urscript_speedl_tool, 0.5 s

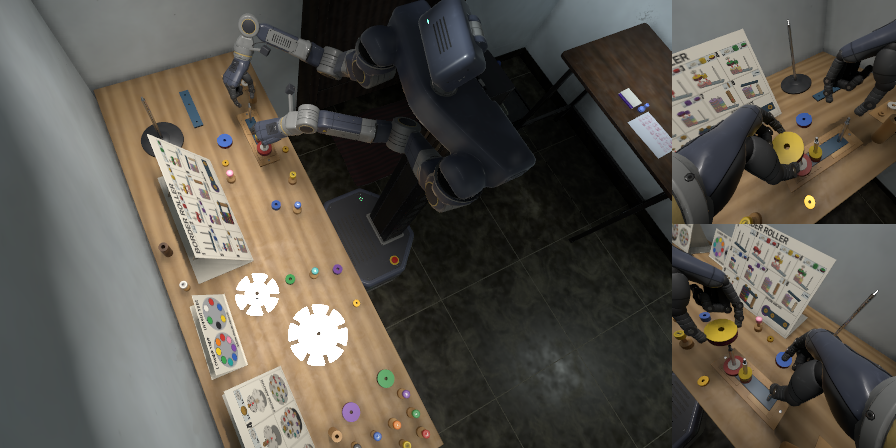R -160 1221 903, 26 93 -25, -70 0 -72, 26, tips 15 18 125, 15 75 125, 7 43 74, -10 40 66, -21 39 60. L -86 1225 785, -11 91 40, 96 0 27, 33, tips 15 -14 124, 15 -79 125, 6 -45 63, -10 -43 56, -22 -42 51. Base. Camera 1393, 12 93 35, 99 -13 0

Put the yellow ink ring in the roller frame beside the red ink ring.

speedl(in_tool([-0.195, -0.077, -0.038, -0.22, -0.13, 0.63]), a=5) # right
rq_move(188) # right
set_thumb([0.000, 0.000, 0.000]) # right
set_index([0.000, 0.000, 0.000]) # right
set_middle([0.000, 0.000, 0.000]) # right
set_ring([0.000, 0.000, 0.000]) # right
set_little([0.000, 0.000, 0.000]) # right
speedl(in_tool([0.011, 0.001, 0.033, 0.02, 0.00, -0.06]), a=5) # left
rq_move(208) # left
set_thumb([0.000, 0.000, 0.000]) # left
set_index([0.000, 0.000, 0.000]) # left
set_middle([0.000, 0.000, 0.000]) # left
set_ring([0.000, 0.000, 0.000]) # left
set_little([0.000, 0.000, 0.000]) # left
set_base([0.000, 0.000, 0.000])
